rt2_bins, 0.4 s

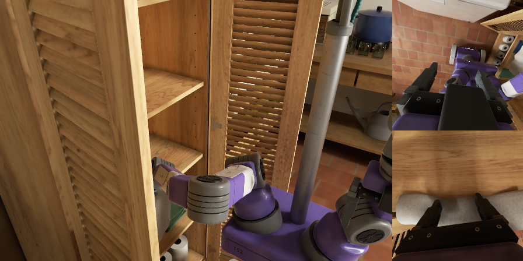R 222 -506 803, 11 -57 -82, -98 -20 0, 80. L 289 200 1164, 0 0 -100, 0 -100 0, 94. Camera 800 161 1610, -71 -48 -51, -56 83 0

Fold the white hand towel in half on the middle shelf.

0 128 128 128 129 128 129 38 128 128 128 128 128 128 0
